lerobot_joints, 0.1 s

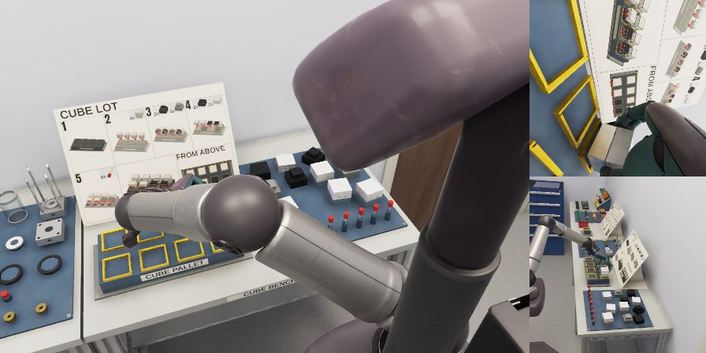R joints -66 52 -30 78 -42 65 50, 538 255 885, 0 -78 -62, 100 -1 0, 45, tips 16 18 124, 23 78 125, 6 78 125, -10 43 56, -22 42 51. Torso joints 585. Base. Camera -199 336 1602, 72 -22 -65, -31 -95 -2
{"j1.pos": -66.4, "j2.pos": 52.3, "j3.pos": -30.0, "j4.pos": 77.6, "j5.pos": -41.6, "j6.pos": 64.8, "j7.pos": 50.3, "grip.pos": 46, "thumb_x.pos": 15.9, "thumb_y.pos": 18.0, "thumb_z.pos": 124.4, "index_x.pos": 23.3, "index_y.pos": 77.5, "index_z.pos": 125.5, "middle_x.pos": 6.2, "middle_y.pos": 77.7, "middle_z.pos": 125.2, "ring_x.pos": -10.2, "ring_y.pos": 42.6, "ring_z.pos": 55.9, "little_x.pos": -21.7, "little_y.pos": 41.6, "little_z.pos": 50.7, "t1.pos": 585.4, "forward.pos": 0.0, "left.pos": 0.0, "turn_left.pos": 0.0}

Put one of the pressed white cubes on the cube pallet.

{"j1.pos": -66.3, "j2.pos": 53.1, "j3.pos": -29.9, "j4.pos": 77.7, "j5.pos": -41.5, "j6.pos": 64.2, "j7.pos": 51.0, "grip.pos": 31, "thumb_x.pos": 16.0, "thumb_y.pos": 41.0, "thumb_z.pos": 119.4, "index_x.pos": 22.3, "index_y.pos": 65.7, "index_z.pos": 123.6, "middle_x.pos": 5.9, "middle_y.pos": 67.0, "middle_z.pos": 122.3, "ring_x.pos": -10.3, "ring_y.pos": 42.8, "ring_z.pos": 55.6, "little_x.pos": -20.9, "little_y.pos": 40.8, "little_z.pos": 51.5, "t1.pos": 585.4, "forward.pos": -0.1, "left.pos": -0.2, "turn_left.pos": 0.0}
